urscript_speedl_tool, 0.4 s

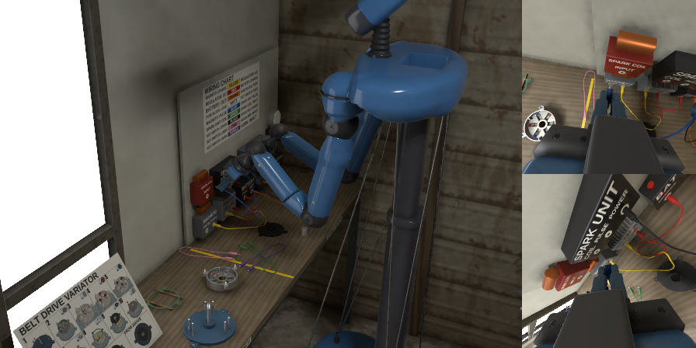R -63 1001 2247, -62 78 3, 73 56 40, 11. L -140 982 2064, -56 79 27, 43 0 90, 11. Base. Camera 1256, 0 41 91, 100 -1 0

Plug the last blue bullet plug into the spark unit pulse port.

speedl(in_tool([0.013, 0.020, 0.021, -0.21, 0.05, -0.61]), a=5) # right
rq_move(255) # right
speedl(in_tool([-0.100, 0.004, 0.136, 0.01, -0.17, 0.00]), a=5) # left
rq_move(255) # left
set_base([0.000, 0.000, 0.000])
